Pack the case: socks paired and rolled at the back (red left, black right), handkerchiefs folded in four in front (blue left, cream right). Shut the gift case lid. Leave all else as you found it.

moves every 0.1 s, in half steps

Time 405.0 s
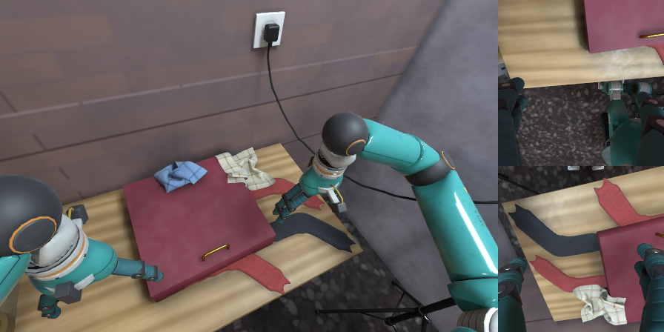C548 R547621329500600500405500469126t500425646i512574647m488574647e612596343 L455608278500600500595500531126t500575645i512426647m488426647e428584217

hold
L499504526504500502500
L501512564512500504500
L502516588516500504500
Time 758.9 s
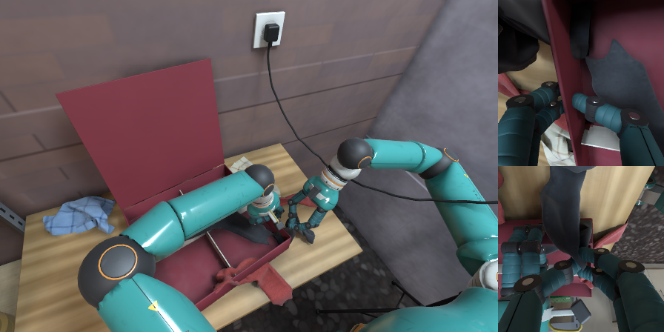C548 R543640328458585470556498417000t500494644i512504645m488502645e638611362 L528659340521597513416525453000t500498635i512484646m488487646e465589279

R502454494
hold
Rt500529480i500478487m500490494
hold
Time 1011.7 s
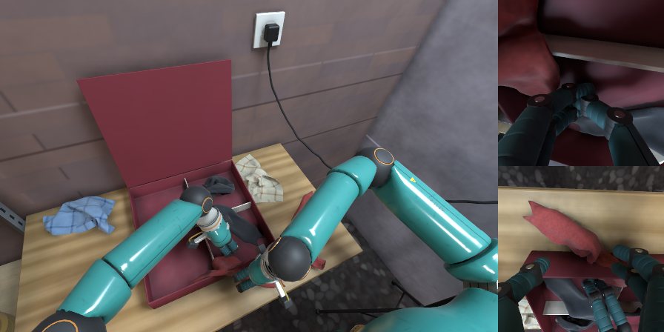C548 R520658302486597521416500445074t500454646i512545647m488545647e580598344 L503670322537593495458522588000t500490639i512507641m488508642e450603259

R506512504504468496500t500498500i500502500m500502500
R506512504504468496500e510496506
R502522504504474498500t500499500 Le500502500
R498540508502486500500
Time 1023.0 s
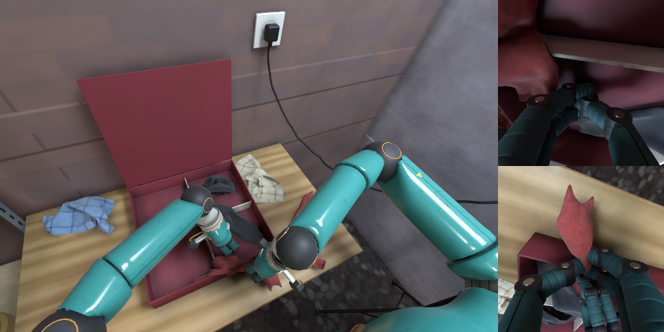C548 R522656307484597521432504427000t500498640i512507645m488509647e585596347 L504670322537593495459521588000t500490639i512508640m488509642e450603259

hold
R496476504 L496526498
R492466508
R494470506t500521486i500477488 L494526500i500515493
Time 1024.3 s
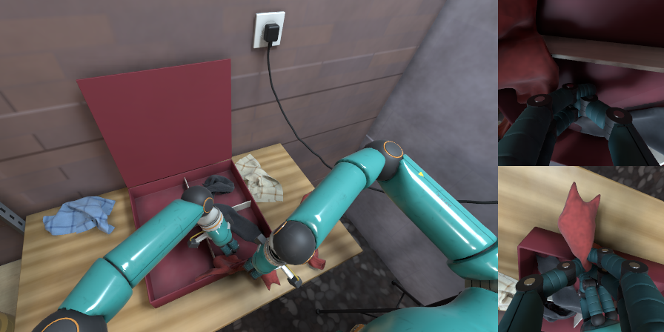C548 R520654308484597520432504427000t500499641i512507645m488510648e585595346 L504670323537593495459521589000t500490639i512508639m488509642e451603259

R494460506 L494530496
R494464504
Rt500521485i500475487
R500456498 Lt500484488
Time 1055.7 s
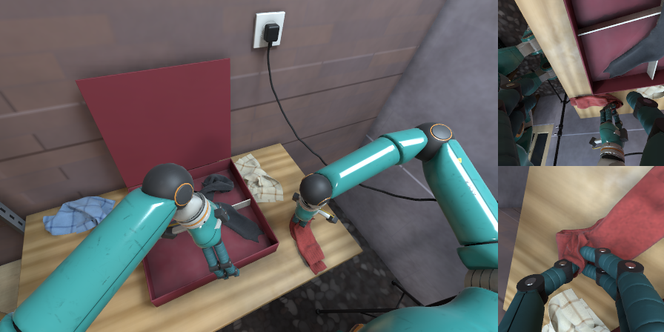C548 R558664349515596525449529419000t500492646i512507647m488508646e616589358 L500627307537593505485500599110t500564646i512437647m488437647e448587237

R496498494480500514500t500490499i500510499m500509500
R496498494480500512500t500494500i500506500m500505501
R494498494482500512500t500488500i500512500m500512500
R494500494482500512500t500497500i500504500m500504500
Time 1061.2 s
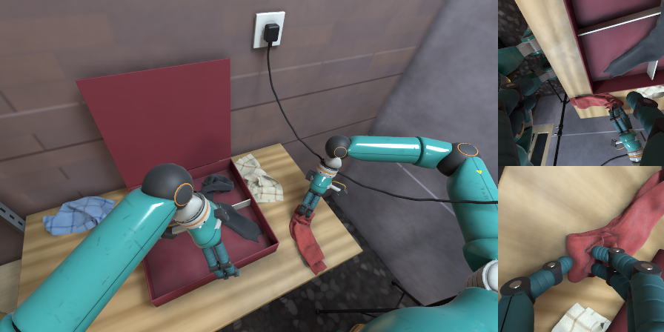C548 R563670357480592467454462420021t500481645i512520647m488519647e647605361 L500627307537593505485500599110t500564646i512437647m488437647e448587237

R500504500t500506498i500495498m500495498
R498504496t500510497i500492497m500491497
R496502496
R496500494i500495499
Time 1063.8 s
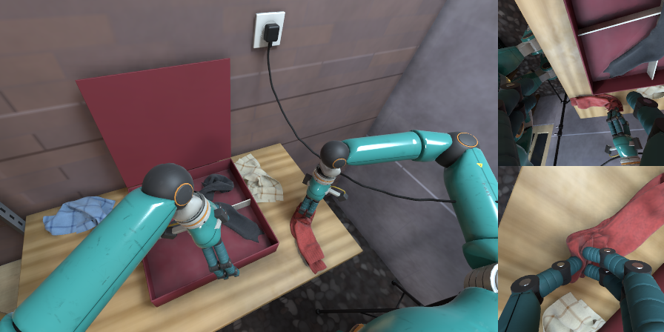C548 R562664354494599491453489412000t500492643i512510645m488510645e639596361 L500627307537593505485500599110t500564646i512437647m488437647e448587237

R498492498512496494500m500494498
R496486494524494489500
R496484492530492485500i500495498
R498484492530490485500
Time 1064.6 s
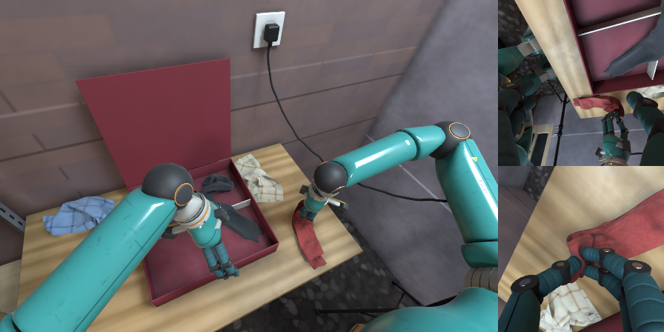C548 R561659352508596525464526410000t500492643i512509645m488509645e625587359 L500627307537593505485500599110t500564646i512437647m488437647e448587237

R496494486530488489500
R496496484528490491500
R496498484528490491500
R496498484526490493500
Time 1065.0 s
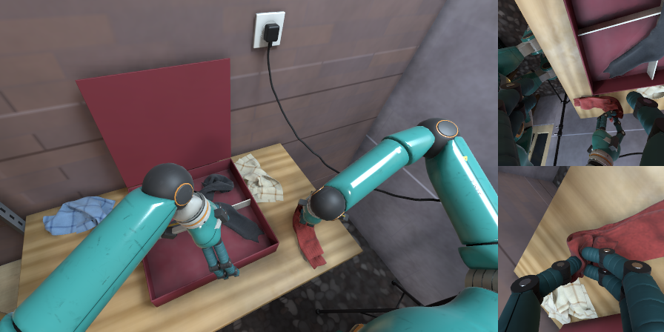C548 R560657350513588546475548416000t500492643i512509645m488509645e614584357 L500627307537593505485500599110t500564646i512437647m488437647e448587237

R498500490516492494500
R500500496506498498500
R500500500
hold
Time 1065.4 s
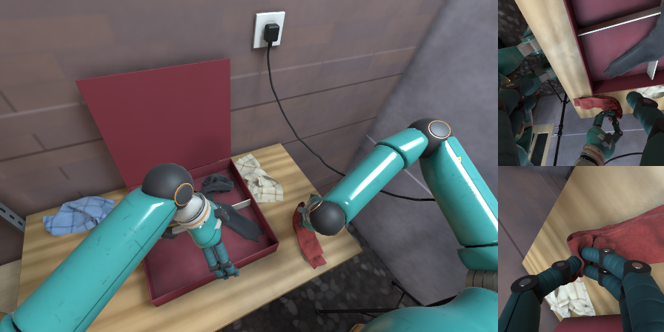C548 R560657348513582556479557421000t500492643i512509645m488509645e610584356 L500627307537593505485500599110t500564646i512437647m488437647e448587237

hold
hold
hold
R502500486504490498500
R505502472510480498500
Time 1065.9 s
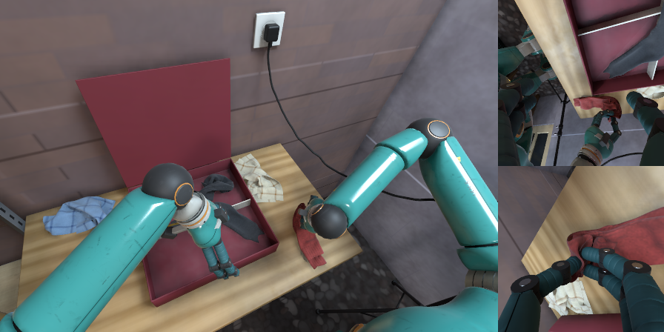C548 R560657346511581558484559421000t500492643i512509645m488509645e609584355 L500627307537593505485500599110t500564646i512437647m488437647e448587237

R505502466512476498500
R503502468510478498500
R505506472506480500500e484492492
R507510476502480500500
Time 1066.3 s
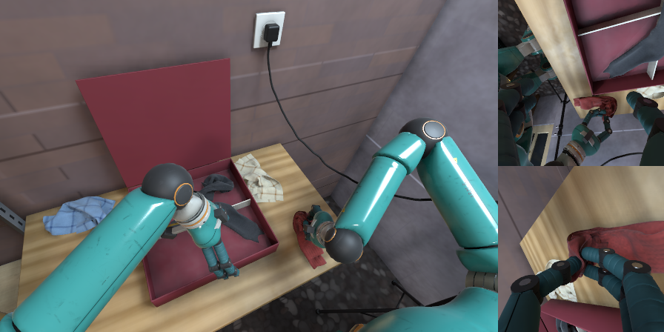C548 R561658340501577564497564423000t500492643i512509645m488509645e605583354 L500627307537593505485500599110t500564646i512437647m488437647e448587237

R506510478500482500500
R504510480500482500500
R502512484496484498500
R504512486492486498500
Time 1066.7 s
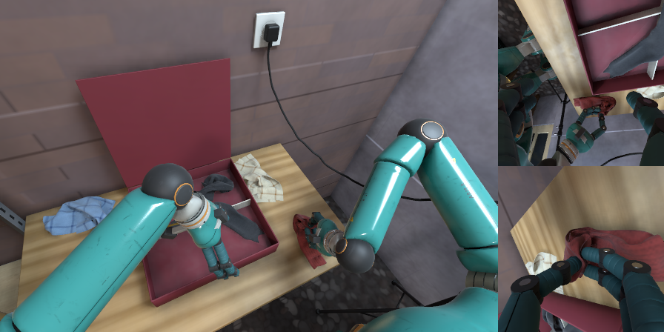C548 R561660336494577563506563423000t500492643i512509645m488509645e605583354 L500627307537593505485500599110t500564646i512437647m488437647e448587237

R506512488490486500500
R504510490492486500500
R502506494
R500502498498498500500t500506498
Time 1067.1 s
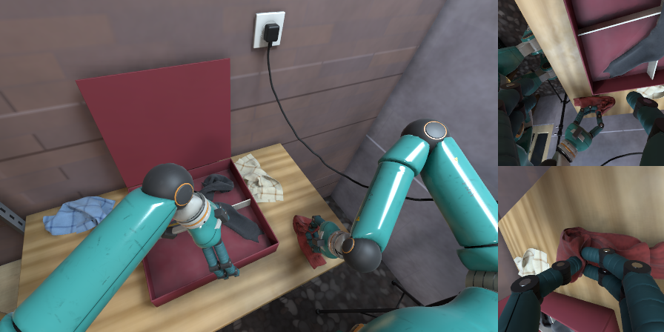C548 R562662334489580558513559421000t500492643i512509645m488509645e608584355 L500627307537593505485500599110t500564646i512437647m488437647e448587237

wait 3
Rt500506497m500494498
hold
R500498502
hold
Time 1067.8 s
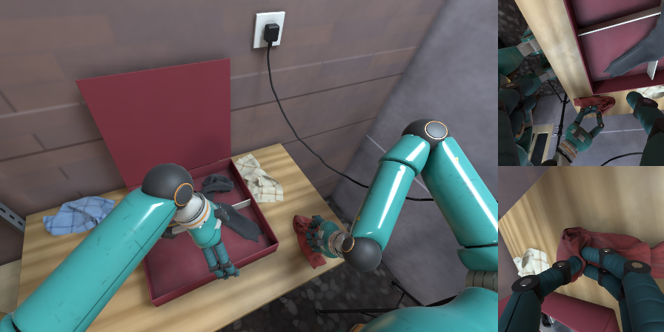C548 R562662334489581558513559420000t500493644i512509645m488509645e609584355 L500627307537593505485500599110t500564646i512437647m488437647e448587237

hold
hold
R502502494492498498500t500505498i500496499m500495499
R502502490484496496500t500499500i500501500m500500499
R504502488482494496500t500492501i500506501m500506500
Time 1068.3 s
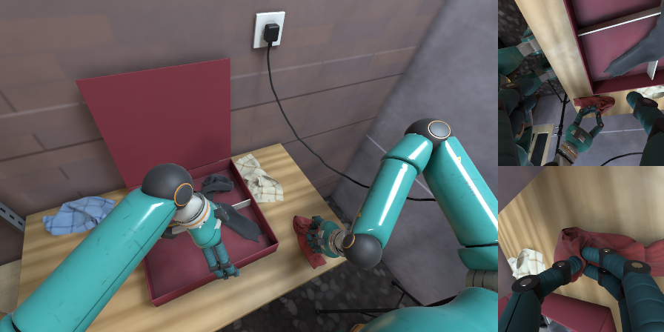C548 R562662333490584553515554417000t500492644i512509645m488509646e611584356 L500627307537593505485500599110t500564646i512437647m488437647e448587237

R504502488482496498500t500492502i500506501m500506501
R502500488478498496500t500487501i500510501m500511501
R502500488474498495500t500493501i500505501m500506501
R502500488472500495500t500492500i500508500m500508500
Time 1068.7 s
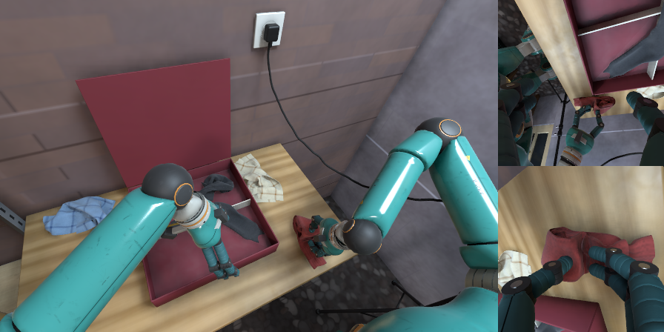C548 R563663330491592538519539410021t500480645i512518646m488518646e618584358 L500627307537593505485500599110t500564646i512437647m488437647e448587237

R502500490472500493500t500496500i500504500m500504500
R502500492474500493500t500495500i500505500m500505500
R502500494474500495500t500496500i500504500m500504500
R500500496472500495500i500504500m500504500
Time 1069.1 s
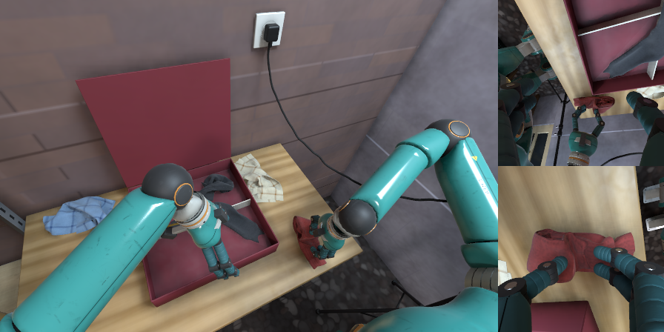C548 R564663328495597522520522405030t500475645i512523646m488523646e625586359 L500627307537593505485500599110t500564646i512437647m488437647e448587237

R500502498472500493500t500498500i500503500
R502504498474500493500
R500504500476498495500t500499500m500502500e518510502
R500504502478500496500t500499500i500501500m500501500
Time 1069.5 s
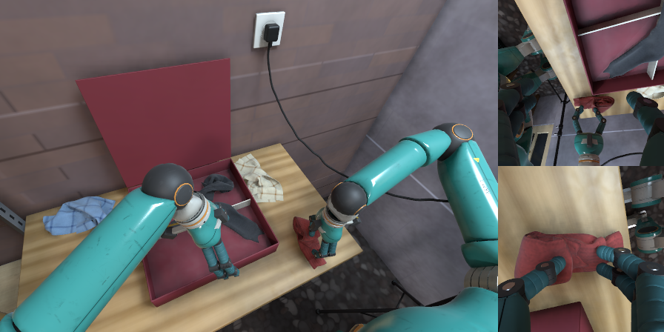C548 R564663327499600499521500402036t500473645i512526646m488526646e630589360 L500627307537593505485500599110t500564646i512437647m488437647e448588237

R500504502478500496500t500498500i500502500m500502500
R500510504476500495500
R500514506476500495500
R500510504484500498500
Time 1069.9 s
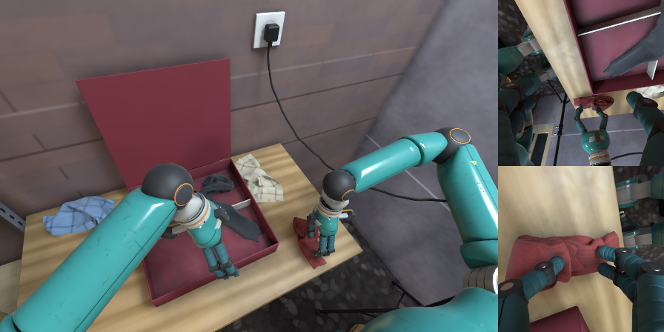C548 R564665327503598482520482404040t500471645i512528647m488528646e632594361 L500627307537593506485500599110t500564646i512437647m488437647e448588237

hold
hold
R500480500
R500462504t500498500i500502500m500502500
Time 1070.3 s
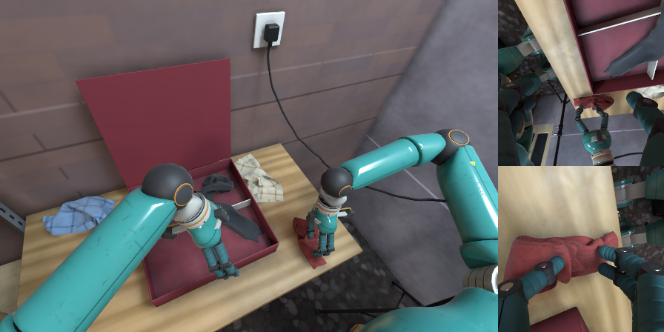C548 R564664327503598480520479404040t500471645i512528647m488528646e633594361 L500627307537593505485500599110t500564646i512437647m488437647e448588237

R498468518498498498500
R493484532498494498500t500497500i500503500m500503500e498490498
R491490540498494500500
R493490542498494500500t500497500i500503500m500503500
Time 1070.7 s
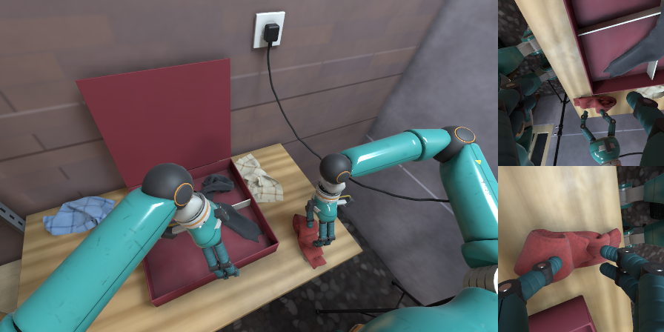C548 R563659333504598479523478405045t500468645i512531647m488531646e633592360 L500627307537593505485500599110t500564646i512437647m488437647e448588237

R495490542496494498500
R495488538498494498500t500498500
R496492522
R498496508500498500500
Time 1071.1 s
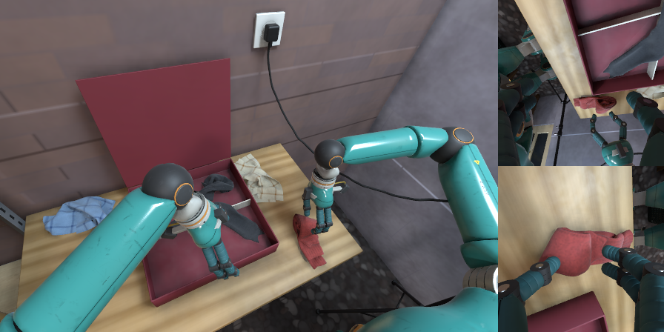C548 R562657341506597477526476407049t500466645i512532647m488532646e632592361 L500627307537593505485500599110t500564646i512437647m488437647e448588237

hold
hold
hold
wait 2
R502500494512502504500t500499500i500501500m500501500
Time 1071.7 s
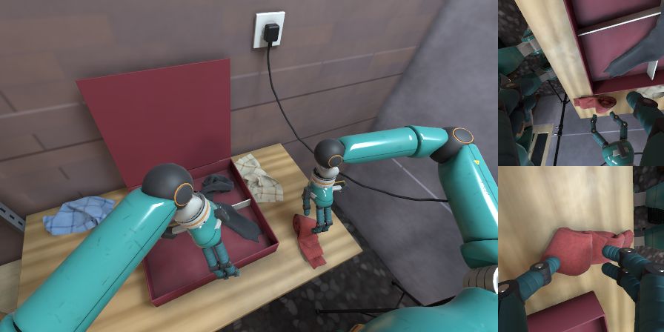C548 R562657341506597478527477406049t500466645i512533647m488533646e632592361 L500627307537593505485500599110t500564646i512437647m488437647e448588237

R502498490524504507500t500498500i500502500m500502500
R502498488528504509500
R502498488528502509500t500497500i500503500m500503500
R502498490528502507500t500498500e498474494
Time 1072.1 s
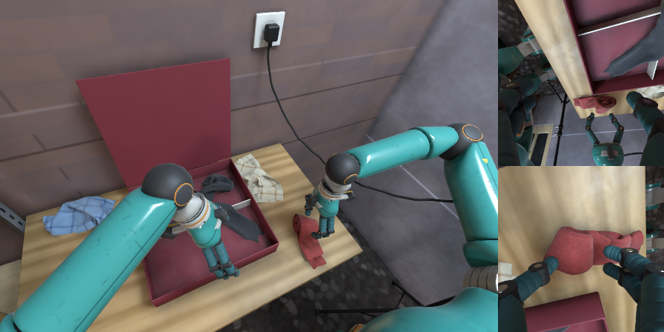C548 R562656339499600499525499403054t500464645i512535647m488535646e634589360 L500627307537593505485500599110t500564646i512437647m488437647e448588237

R502500490528504507500
R502506490528504507500
R502512492526504507500
R502514494524504507500
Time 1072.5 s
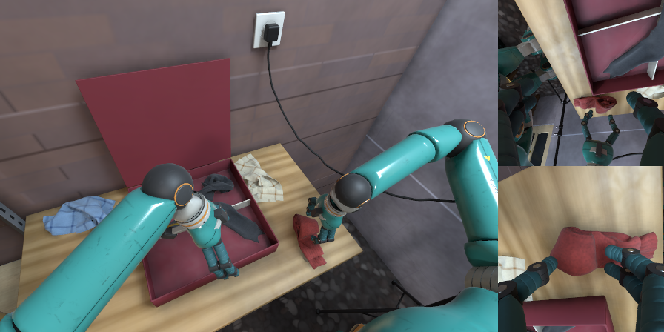C548 R563658337495598519522520404056t500463645i512536646m488536646e632585359 L500627307537593505485500599110t500564646i512437647m488437647e448587237

R504516496524502505500
R504514496526502505500
R500514498524504505500t500499500i500501500m500501500
R498506510518506504500
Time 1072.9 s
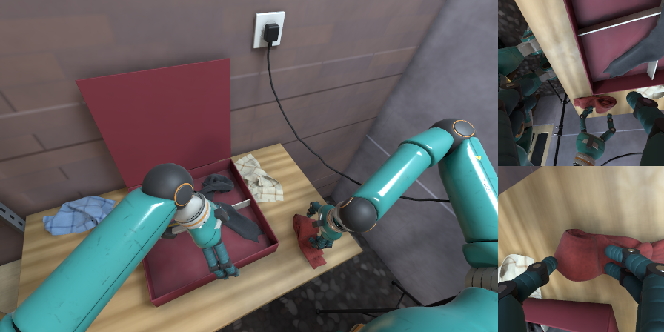C548 R563661337492593536519537409056t500463645i512536646m488536646e626585359 L500627307537593505485500599110t500564646i512437647m488437647e448587237

R495498524510508502500t500498500i500502500m500502500
R495496532506510502500
R495496534506510500500t500498500i500502500m500502500e502494498
R495498536504512500500t500498500i500502500m500502500e502494498
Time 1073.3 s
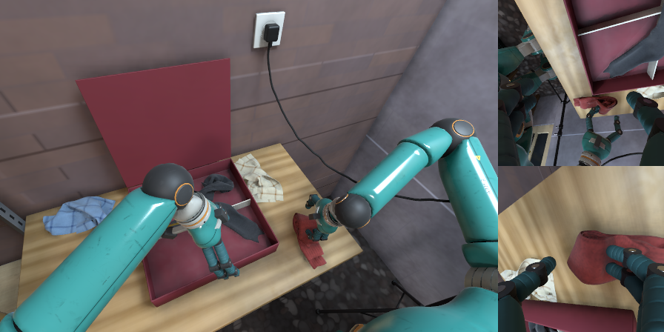C548 R562660344494591542512542410060t500461645i512538646m488538646e626585358 L500627307537593505485500599110t500564646i512437647m488437647e448587237

R497498536502514500500t500498500i500502500m500502500
R499498538500516500500i500502500
R499498536500514500500
R500498522500508500500
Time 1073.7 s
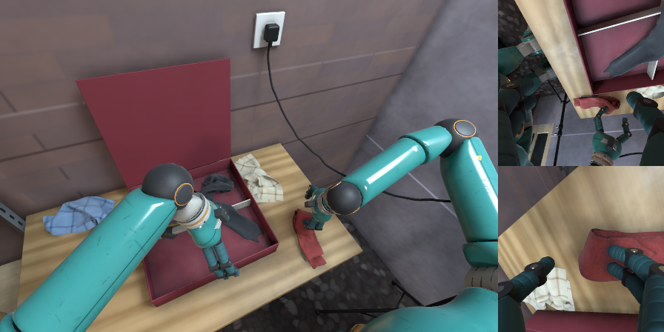C548 R562660352498591542502542409063t500460645i512540646m488539646e627585359 L500627307537593505485500599110t500564646i512437647m488437647e448587237

R500498508
hold
hold
hold
R502500508500508500500t500499500m500501500
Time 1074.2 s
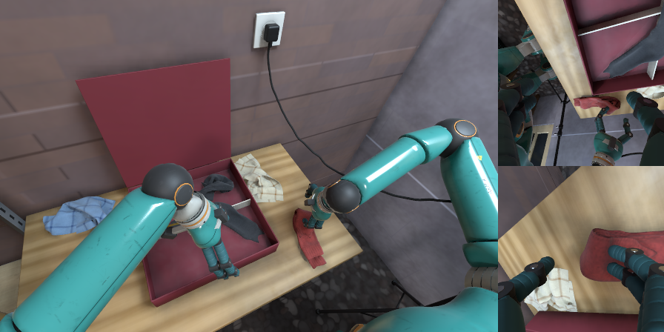C548 R562659352498591542501542409063t500460645i512540646m488539646e627585359 L500627307537593505485500599110t500564646i512437647m488437647e448587237

R506502518500514500500i500501500
R508502522500516500500
R507500524500516500500t500499500m500501500
R505500524500516500500
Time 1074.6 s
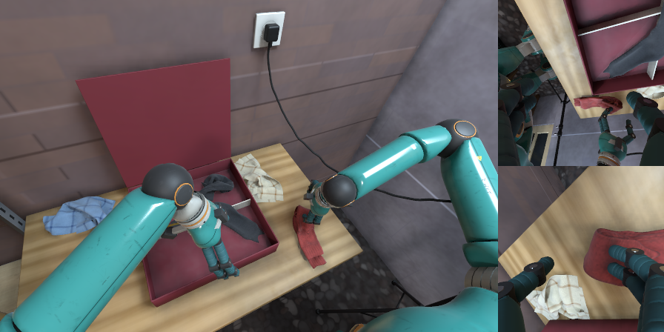C548 R563659357503591542491542410064t500459645i512540646m488540646e628586359 L500627307537593505485500599110t500564646i512437647m488437647e448587237

R506502522500514500500
R510502522500514500500
R512502522500516500500
R512500520500516500500
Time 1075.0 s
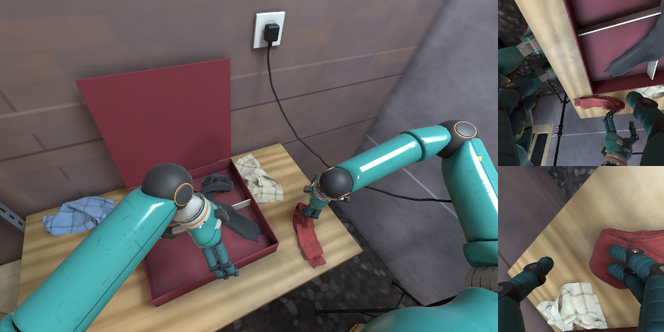C548 R565660361507591541482542411065t500458645i512540646m488540646e629587359 L500627307537593505485500599110t500564646i512437647m488437647e448587237

R512500520500516500500
R512502522500516500500
R512504520500514500500
R508502512
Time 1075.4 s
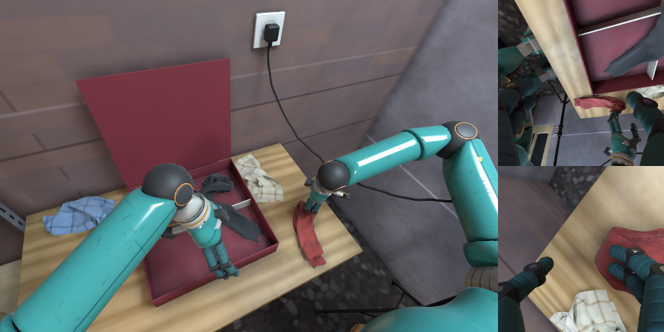C548 R567660366512591540472542414065t500458645i512540646m488540646e631587359 L500627307537593505485500599110t500564646i512437647m488437647e448587237

hold
hold
hold
R500492500494508502500t500501500i500499500m500499500
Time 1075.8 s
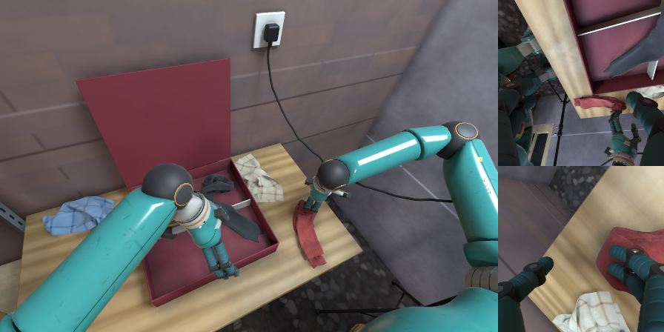C548 R568660367513591539470541414065t500458645i512540646m488540646e631587359 L500627307537593505485500599110t500564646i512437647m488437647e448587237

R502484498488514504500
R502480500486516506500t500504500i500497500m500497500
R502482498486516508500t500502500i500498500m500498500e514490496
R492490486484516508500t500504500i500497500m500497500
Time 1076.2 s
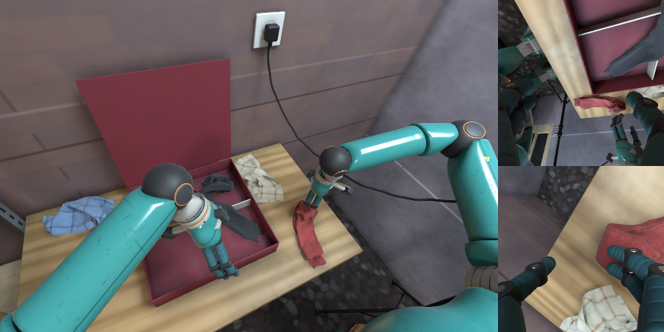C548 R568656366512595527457530415060t500461645i512538646m488538646e634586359 L500627307537593505485500599110t500564646i512437647m488437647e448587237

R483496474484518508500t500500501i500499500m500499500
R479500470484518510500t500499500
R481504470486516510500t500499500
R488514482490512506500
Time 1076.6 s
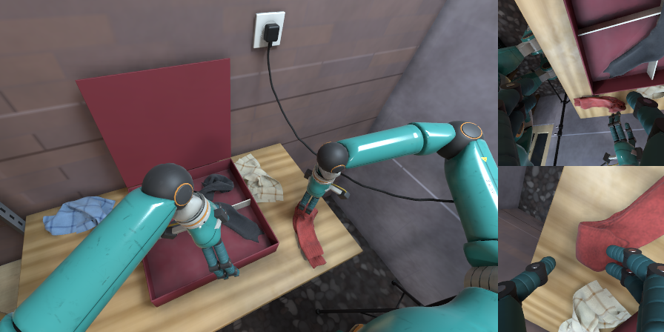C548 R564657359509598515445518418060t500461646i512538646m488538646e632587359 L500627307537593505485500599110t500564646i512437647m488437647e448587237

R496524494496506502500
R502530498
R504530500500502500500
R508522508
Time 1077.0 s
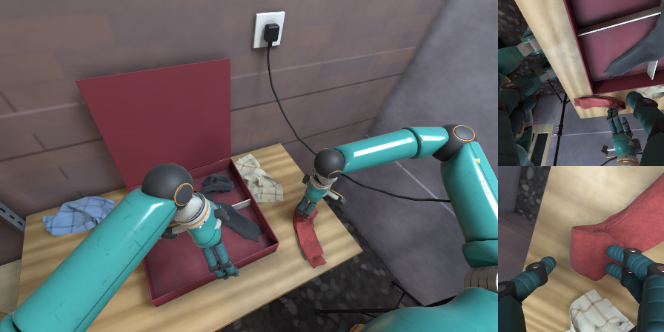C548 R564663359509599514443517419060t500461645i512538646m488538646e632590360 L500627307537593505485500599110t500564646i512437647m488437647e448587237

R512510518
R514504522
R515502522
R516502520
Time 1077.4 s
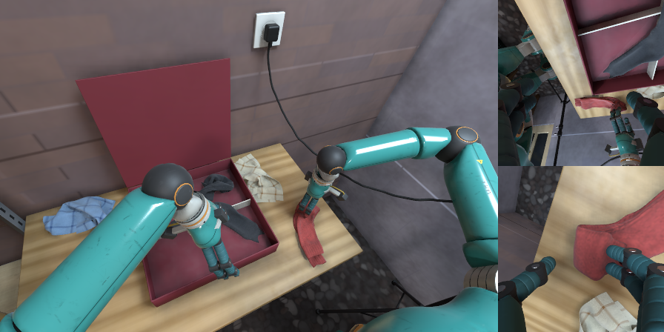C548 R568664364509599514443517419060t500461645i512538646m488538646e635591360 L500627307537593505485500599110t500564646i512437647m488437647e448587237

R514502520500498500500e514494498
R514502520
R514502520502498500500
hold
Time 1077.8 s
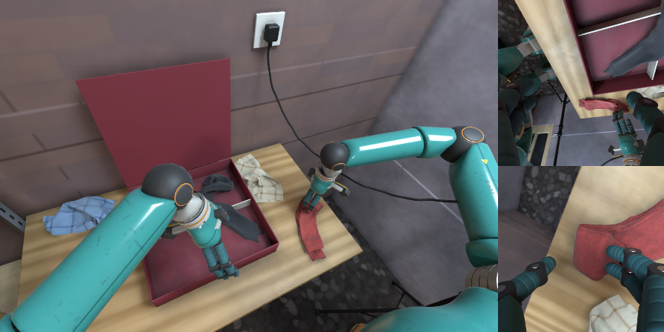C548 R570665368509599515444517419060t500461645i512538646m488538646e638591360 L500627307537593505485500599110t500564646i512437647m488437647e448587237

R502500504
hold
hold
R500504500490504506500
R502510500480506514500t500501500i500499500m500499500
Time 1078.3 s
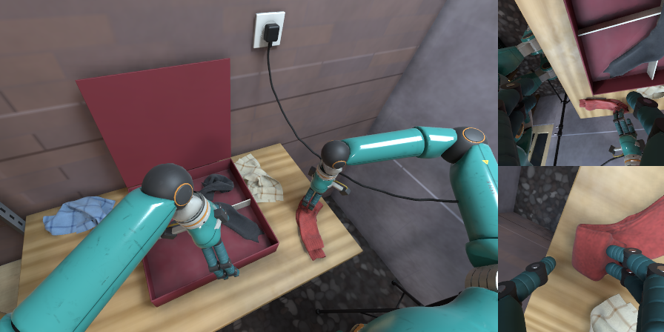C548 R570665368506599509442511419060t500461645i512538646m488538646e639591360 L500627307537593505485500599110t500564646i512437647m488437647e448587237

R504512500478508517500
R504512498478510517500t500503500i500497500m500497500
R502512498480510516500t500504500
R502512496480508516500t500503500i500497500m500497500
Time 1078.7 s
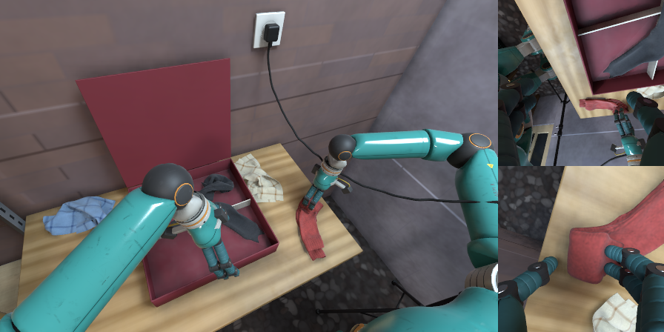C548 R571668367494600493437491423054t500464646i512535646m488535646e646595360 L500627307537593505485500599110t500564646i512437647m488437647e448587237

R500512496480508518500t500502500
R500510496482508516500t500506499i500495500m500495500
R498506494488506510500t500505500i500495500
R496502494494502506500t500508500i500492500m500492500
